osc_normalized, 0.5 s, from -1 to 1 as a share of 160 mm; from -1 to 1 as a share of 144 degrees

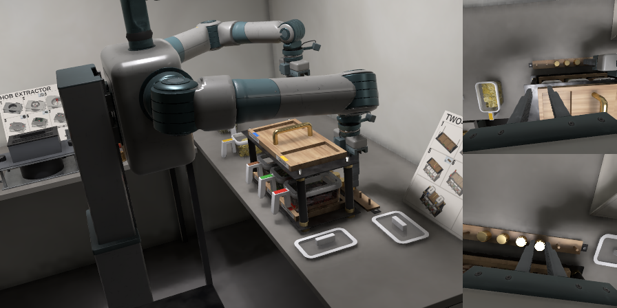R 643 21 45, 0 0 -100, -1 -100 0, 27. L 582 267 247, 0 1 -100, 8 -100 -1, 41. Base. Camera -117 -1295 820, 25 89 -39, 94 -32 -12

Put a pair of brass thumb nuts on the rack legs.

[-0.041, -0.045, 0.717, 0.000, -0.002, 0.029, 1.00, 0.202, -0.317, -0.115, -0.003, -0.002, -0.017, 0.36, 0.000, 0.000, 0.000]
